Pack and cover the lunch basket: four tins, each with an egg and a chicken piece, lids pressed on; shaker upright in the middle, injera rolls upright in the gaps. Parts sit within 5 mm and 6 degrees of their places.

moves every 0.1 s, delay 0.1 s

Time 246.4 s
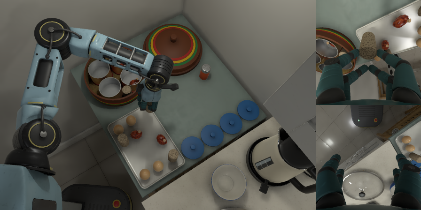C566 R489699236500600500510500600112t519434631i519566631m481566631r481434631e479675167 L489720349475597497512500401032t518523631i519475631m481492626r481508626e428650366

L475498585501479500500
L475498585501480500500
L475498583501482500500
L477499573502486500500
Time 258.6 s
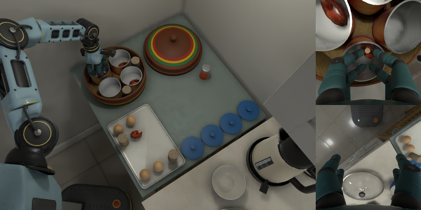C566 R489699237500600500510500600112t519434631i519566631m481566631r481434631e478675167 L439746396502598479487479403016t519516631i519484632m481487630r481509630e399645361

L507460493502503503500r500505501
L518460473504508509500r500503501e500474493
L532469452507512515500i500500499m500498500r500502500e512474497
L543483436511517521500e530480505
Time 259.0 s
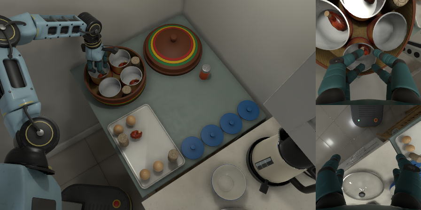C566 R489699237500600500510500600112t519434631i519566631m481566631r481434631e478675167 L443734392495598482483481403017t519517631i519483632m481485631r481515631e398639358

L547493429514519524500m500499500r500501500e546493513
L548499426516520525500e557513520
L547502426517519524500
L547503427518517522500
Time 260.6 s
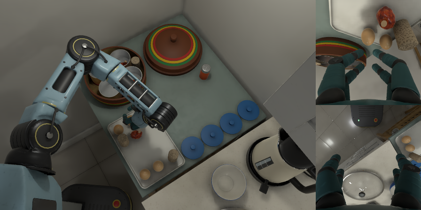C566 R489699237500600500510500600112t519434631i519566631m481566631r481434631e478675167 L475735341447579531449500414018t519517631i519483631m481483631r481516631e444666363

L491514505t500510500
L484525509
L485529508
L489525505m500499500
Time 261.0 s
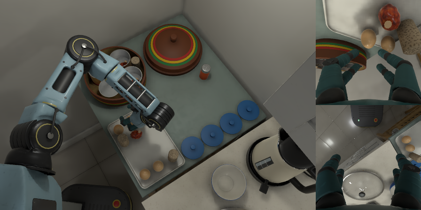C566 R489699237500600500510500600112t519434631i519566631m481566631r481434631e478675167 L473740343447579531449500414039t519528631i519473631m481472631r481527631e443666364

L495516501
hold
hold
hold
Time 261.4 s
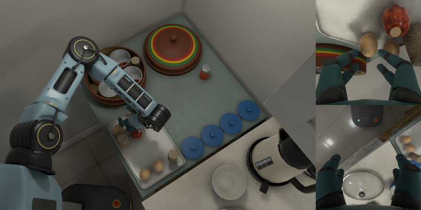C566 R489699237500600500510500600112t519434631i519566631m481566631r481434631e478675167 L471745344447579531449500414039t519528631i519472631m481472631r481528631e443668363

hold
L498500500t500487500i500511500m500512500r500488500
hold
Lt500491499i500512500m500512500r500488500
Lt500501499i500499500m500505500r500495500
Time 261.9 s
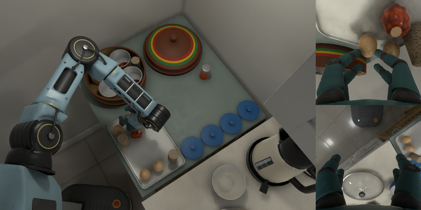C566 R489699237500600500510500600112t519434631i519566631m481566631r481434631e478675167 L471746344447579531449500414025t519519632i519478631m481481631r481519631e442667364

L499500499t500495498i500504498m500501499r500499499
Lt500491498i500509497m500505498r500495498
Lt500489497i500514496m500509496r500491496
Li500514496
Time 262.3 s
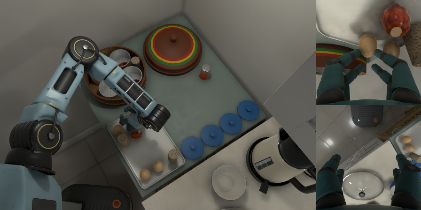C566 R489699237500600500510500600112t519434631i519566631m481566631r481434631e478675167 L471746344447579531449500414024t519518631i519478631m481486630r481514630e442667364

L499494499
L499484499
L499468503500502500500
L498451509500504500500
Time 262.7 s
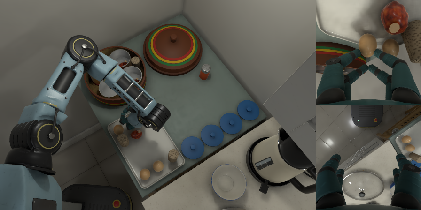C566 R489699237500600500510500600112t519434631i519566631m481566631r481434631e478675167 L471744344447579531449500414023t519518631i519478631m481492627r481508627e442667364

L498446524500509500500
L496453544501514500500
L495467563501519501500
L495481575501522501500
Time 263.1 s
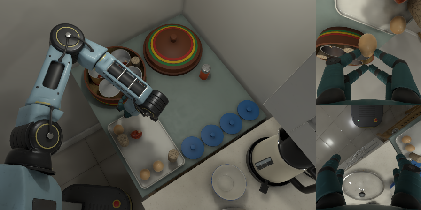C566 R489699236500600500510500600112t519434631i519566631m481566631r481434631e478675167 L471727354452579537439500420023t519518631i519478631m481492627r481507627e436656366

L495492579501523501500e471469498
L495498581501523500500
L495502574501520500500
L495505563501516500500
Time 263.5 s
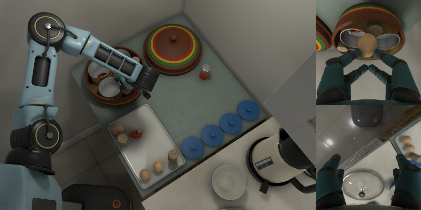C566 R489699237500600500510500600112t519434631i519566631m481566631r481434631e478675167 L470725380462579548421499438023t519518631i519478631m481492627r481507627e426644366

L496506544501511500500
L498504524
hold
hold
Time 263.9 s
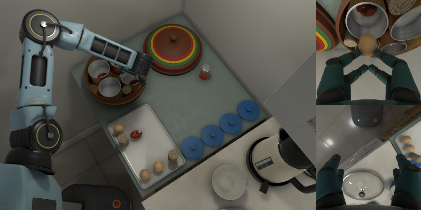C566 R489699237500600500510500600112t519434631i519566631m481566631r481434631e478675167 L469727395467579552415499448023t519518631i519478631m481492627r481507627e423641365

L499499500500501499500
hold
hold
hold
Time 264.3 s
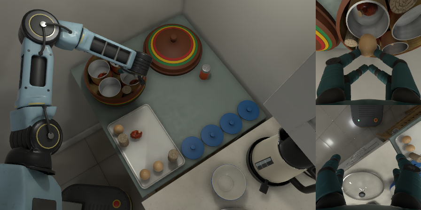C566 R489699237500600500510500600112t519434631i519566631m481566631r481434631e478675167 L469727395468579553414500449023t519518631i519478631m481492627r481507627e423641365

L499515499
L499530499
L499541499
L499540499
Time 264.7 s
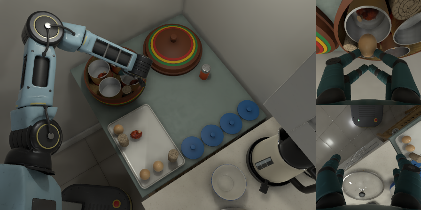C566 R489699236500600500510500600112t519434631i519566631m481566631r481434631e478675167 L469733395468579553414500449023t519518631i519478631m481492627r481507627e424642365

L499532498
L498522498
L498512498
hold
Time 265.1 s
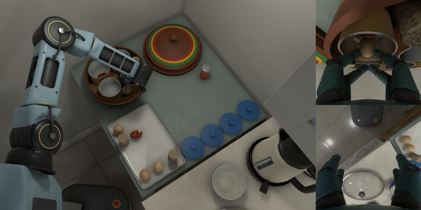C566 R489699237500600500510500600112t519434631i519566631m481566631r481434631e478675167 L469744395468579553414500449023t519518631i519478631m481492627r481507627e429649366

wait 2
L499498499t500494498i500511497
Lt500498499i500504499
L499497499t500501500i500499500m500499500r500501500
L499496499t500503500i500497500m500497500r500503500
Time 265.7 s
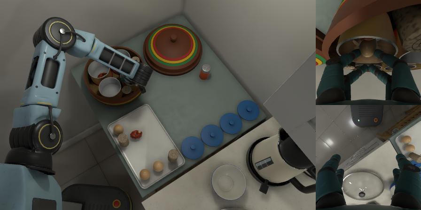C566 R489699237500600500510500600112t519434631i519566631m481566631r481434631e478675167 L469744395468579553414500449025t519518631i519478631m481492627r481507627e429649366

L499492499t500505500i500495500m500494501r500506501
L499486496500499500500m500489502r500511502
L499473486500496500500i500501500m500489503r500511503
L500462472500491500500m500491503r500509503
